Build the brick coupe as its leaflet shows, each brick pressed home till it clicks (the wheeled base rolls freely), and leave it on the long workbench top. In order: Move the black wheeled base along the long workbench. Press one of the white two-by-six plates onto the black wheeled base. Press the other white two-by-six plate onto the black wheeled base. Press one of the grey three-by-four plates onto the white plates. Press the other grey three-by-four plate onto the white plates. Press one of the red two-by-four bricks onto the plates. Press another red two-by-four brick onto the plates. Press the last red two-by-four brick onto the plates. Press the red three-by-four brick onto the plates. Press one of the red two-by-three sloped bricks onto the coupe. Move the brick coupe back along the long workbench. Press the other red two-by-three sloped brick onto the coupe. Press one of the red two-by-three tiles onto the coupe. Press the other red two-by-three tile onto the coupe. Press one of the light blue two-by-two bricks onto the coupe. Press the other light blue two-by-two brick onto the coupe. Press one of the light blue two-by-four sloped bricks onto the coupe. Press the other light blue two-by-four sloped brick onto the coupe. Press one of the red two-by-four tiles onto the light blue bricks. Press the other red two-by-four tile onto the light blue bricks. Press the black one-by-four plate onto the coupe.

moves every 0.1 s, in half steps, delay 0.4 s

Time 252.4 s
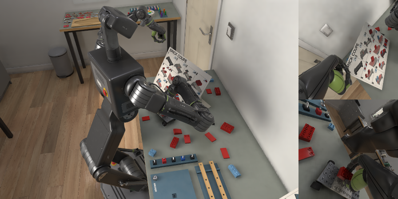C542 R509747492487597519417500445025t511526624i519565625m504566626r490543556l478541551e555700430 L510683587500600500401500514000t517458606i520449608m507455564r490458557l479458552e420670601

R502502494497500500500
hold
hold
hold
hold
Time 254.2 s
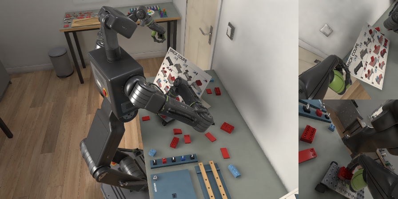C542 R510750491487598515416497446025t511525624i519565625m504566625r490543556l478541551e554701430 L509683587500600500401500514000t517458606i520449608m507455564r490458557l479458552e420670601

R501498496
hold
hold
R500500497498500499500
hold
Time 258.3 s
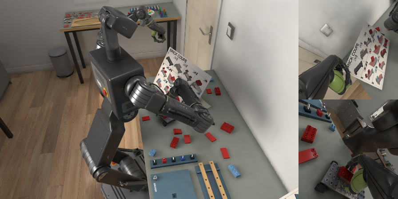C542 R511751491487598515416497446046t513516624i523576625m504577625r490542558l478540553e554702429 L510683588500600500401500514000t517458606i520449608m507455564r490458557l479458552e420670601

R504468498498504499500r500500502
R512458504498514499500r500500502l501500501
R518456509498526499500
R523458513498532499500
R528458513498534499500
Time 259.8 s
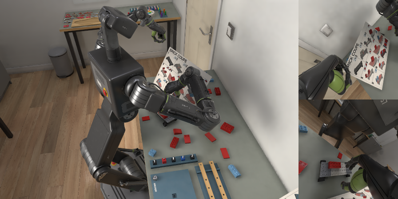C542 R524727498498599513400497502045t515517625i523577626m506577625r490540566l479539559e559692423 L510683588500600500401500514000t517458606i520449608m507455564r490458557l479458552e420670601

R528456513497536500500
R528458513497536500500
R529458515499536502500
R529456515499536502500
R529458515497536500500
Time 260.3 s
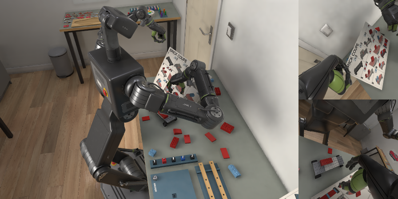C542 R532715503502599510407498536045t515517625i523577626m506577625r490540566l479539559e562685421 L510683588500600500401500514000t517458606i520449608m507455564r490458557l479458552e420670601

R528460516496536502500
R528460516498536503500
R529458515499536502500
R529458515499536502500
R529458515499536502500
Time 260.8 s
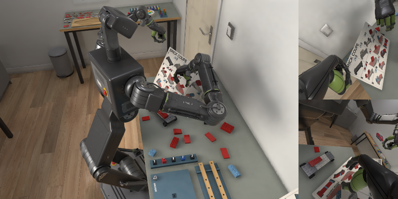C542 R540704508504600506425499566045t515517625i523577626m506577625r490540566l479539559e564679420 L510683587500600500401500514000t517458606i520449608m507455564r490458557l479458552e420670601

R529458515499534502500
R529458515498534503500
R531458516498536503500
R531458516499536502500
R532462514499536502500
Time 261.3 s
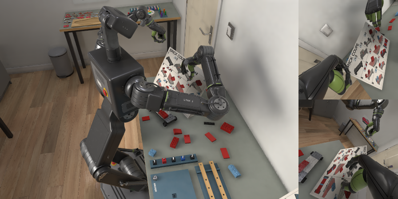C542 R549693512503600503452499588045t515517625i523577626m506577625r490540566l479539559e565673422 L510683587500600500401500514000t517458606i520449608m507455564r490458557l479458552e420670601

R532468514499534502500
R524482511500528503500
R515498506502520501500e500492503
R509504502500512500500e500496500
R503502500e500498503
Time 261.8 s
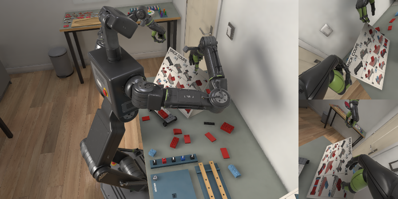C542 R558682517500600500484500599045t515517625i523577626m506577625r490540566l479539559e566666426 L510683588500600500401500514000t517458606i520449608m507455564r490458557l479458552e420670601

hold
hold
hold
hold
hold
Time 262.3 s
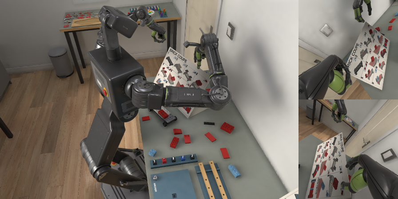C542 R562681520499600500501500600045t515517625i523577626m506577625r490540566l479539559e567663427 L510683588500600500401500514000t517458606i520449608m507455564r490458557l479458552e420670601

R499500494
hold
hold
hold
B502500500
B510500500
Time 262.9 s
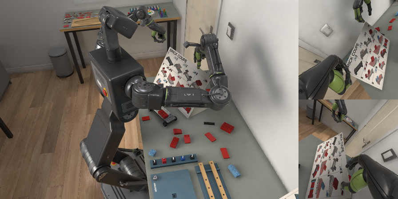C542 R562681520499600500501500600045t515517625i523577626m506577625r490540566l479539559e567663427 L510683588500600500401500514000t517458606i520449608m507455564r490458557l479458552e420670601

B522501500
B534502500
B541502500
B543502501
R501500498 B540502501
B532502500
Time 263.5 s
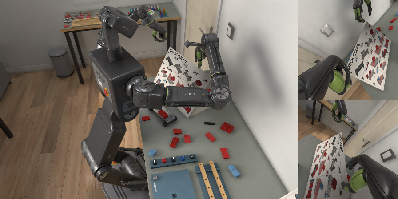C542 R564680521499600500501500600045t515517625i523577626m506577625r490540566l479539559e571663429 L512682589501600500401501515000t517458606i520449608m507455564r490458557l479458552e424671604

B521501500
hold
hold
hold
hold
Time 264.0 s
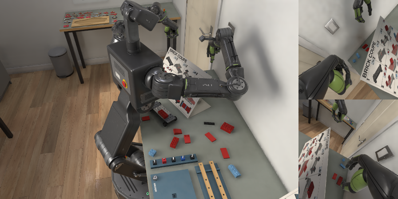C542 R584682535498600499501501600045t515517625i523577626m506577625r490540566l479539559e588663441 L532684603500600499401500514000t517458606i520449608m507455564r490458557l479458552e441670616

hold
hold
hold
hold
hold
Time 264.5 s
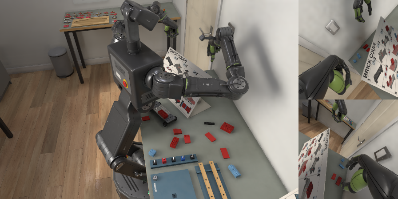C542 R583680535499600500500500600045t515517625i523577626m506577625r490540566l479539559e590663442 L531683603501600500401501514000t517458606i520449608m507455564r490458557l479458552e443670617

hold
hold
hold
hold
hold
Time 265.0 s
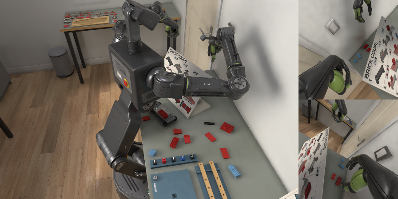C542 R584681535499600500500500600045t515517625i523577626m506577625r490540566l479539559e590663442 L533683603500600500401500514000t517458606i520449608m507455564r490458557l479458552e443670617

R508514503t500493499i500506499m500507500
R518532509t500482499i500517499m500517500
R528554513t500484500i500516500
R531572516
R531584519
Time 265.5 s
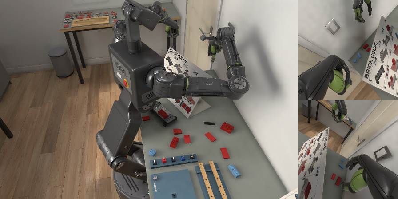C542 R585681535499600500500500600045t515517625i523577626m506577625r490540566l479539559e590663443 L533683603500600500401500514000t517458606i520449608m507455564r490458557l479458552e443670617

R530586520
R530586520501500498500
R530586520
R530590520e491532518
R530592520e489534522
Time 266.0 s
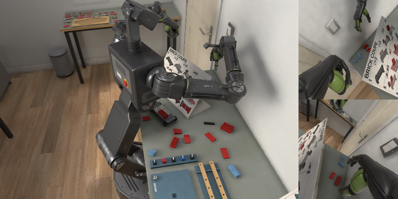C542 R592698540498600499500501600080t515499625i523595625m506594625r490540566l479539559e589672444 L533683603500600500401500514000t517458606i520449608m507455564r490458557l479458552e443670617

R533590520e487536528
R531590519
R528584516502502497500
R520576513
R512558504
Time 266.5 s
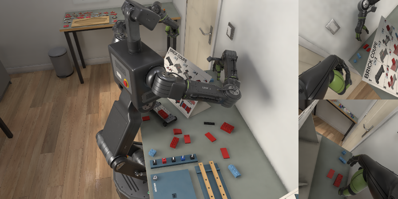C542 R601723547499600499500501600080t515499625i523595625m506594625r490540566l479539559e586682449 L533683603500600500401500514000t517458606i520449608m507455564r490458557l479458552e443670617

R504540498
R501518496
R498504496
hold
hold
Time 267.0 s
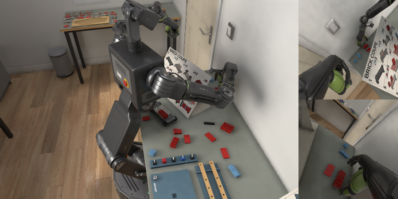C542 R607745551499600500501500600080t515499625i523595625m506594625r490540566l479539559e582691457 L533683604500600500401500514000t517458606i520449608m507455564r490458557l479458552e443670617

hold
hold
hold
R500496497
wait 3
R505512496498500499500
R509526494
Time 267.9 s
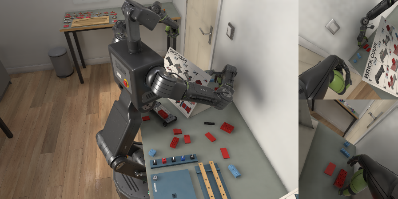C542 R607748551500600500501500600080t515499625i523595625m506594625r490540566l479539559e581692457 L533683603500600500401500514000t517458606i520449608m507455564r490458557l479458552e443670617

R506536495
R502538497
R500534497
R498526496500502500500
R498512496
hold
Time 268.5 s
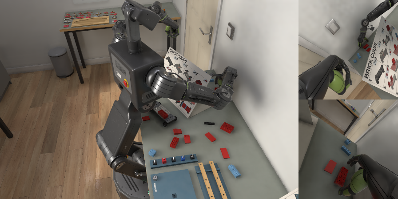C542 R609753550500600499501501600080t515499625i523595625m506594625r490540566l479539559e580694458 L533683603500600500401500514000t517458606i520449608m507455564r490458557l479458552e443670617

hold
Rt500504500i500495500m500495500
hold
Ri500495500m500495500
Rt500503500i500495500m500495500
Rt500504500i500495500m500495500
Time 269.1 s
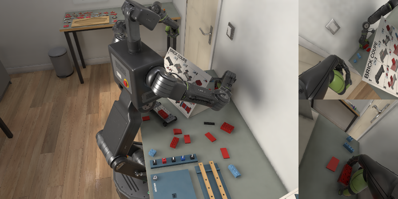C542 R609759550500600499502501600080t515499625i523595625m506594625r490540566l479539559e579697459 L533683603500600500401500514000t517458606i520449608m507455564r490458557l479458552e443670617

Ri500495500m500495500
Rt500504500i500495500m500495500
Rt500503500i500495500m500495500
Rt500499500i501500500m501500500
Rt501517499i500493500m500493499r500500499l500501499
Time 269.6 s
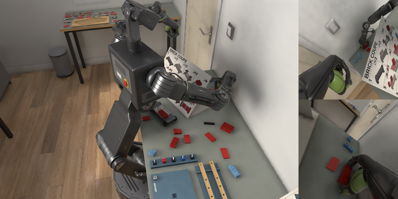C542 R609759550500600499502501600066t515505625i523586625m506586625r490540566l479539559e579697459 L533683603500600500401500514000t517458606i520449608m507455564r490458557l479458552e443670617

Rt502536494i499484498m500485496r500500497l500501498
Rt504548487i498477495m499478493l501500497
Rr500500497l501500497
Rt504548486i498474495m499475493r500500497
Rr500500497l500500498
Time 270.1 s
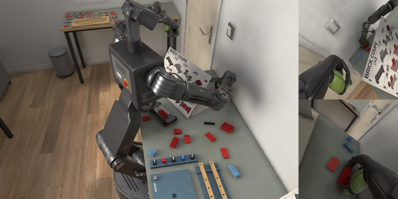C542 R609759550500600499502501600060t515507625i524582626m506582625r490540566l479539559e579697459 L533683603500600500401500514000t517458606i520449608m507455564r490458557l479458552e443670617

Rr500500497l500500498
hold
Rr500501497l500501498
hold
hold
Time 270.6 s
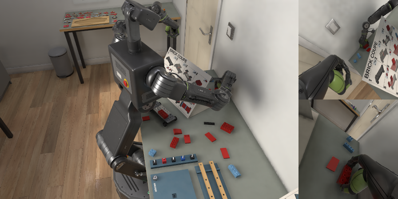C542 R609759550500600499502501600057t515509625i524581625m506581625r490540561l479539555e579697459 L533683603500600500401500514000t517458606i520449608m507455564r490458557l479458552e443670617

Rr500501498l500501499
hold
hold
Rr499502499l500501499
hold
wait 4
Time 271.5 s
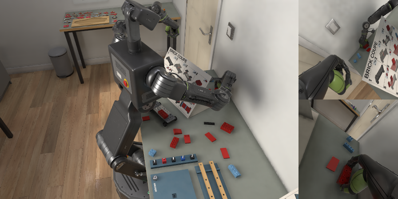C542 R609759550500600499502501600057t515509625i524581625m506581625r490543556l478542551e579697459 L533683603500600500401500514000t517458606i520449608m507455564r490458557l479458552e443670617

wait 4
R498474499
R497448498
R495422496e521466486
R492406494e523458483
R484396491e522458481
R480396487500496500500e519458479
R473398482499482502500
R469402481499470502500
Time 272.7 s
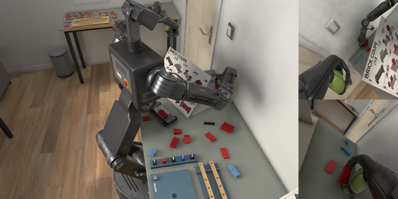C542 R609749550500600500502500600057t515509625i524581625m506581625r490543555l478542550e581693457 L533683603500600500401500514000t517458606i520449608m507455564r490458557l479458552e443670617

R460406480499464502500
R455408476499464502500
R448410473499464502500
R442412471499462502500
R441414468499462502500
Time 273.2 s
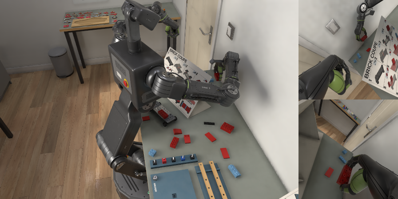C542 R602722547501600499490501599057t515509625i524581625m506581625r490543555l478542550e586681451 L533683603500600500401500514000t517458606i520449608m507455564r490458557l479458552e443670617

R441416465499464502500e507460500
R438418466499470502500
R437422467499476502500
R434432468500486503500
R434448468
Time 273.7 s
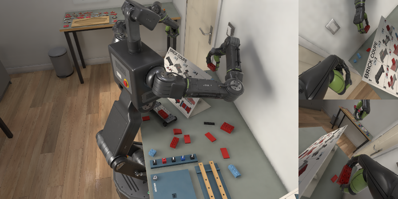C542 R588698540501600499457502590057t515509625i524581625m506581625r490543555l478542550e589672450 L533683603500600500401500514000t517458606i520449608m507455564r490458557l479458552e443670617

R451484475499498502500
R471516485
R488518493
R497506498
hold
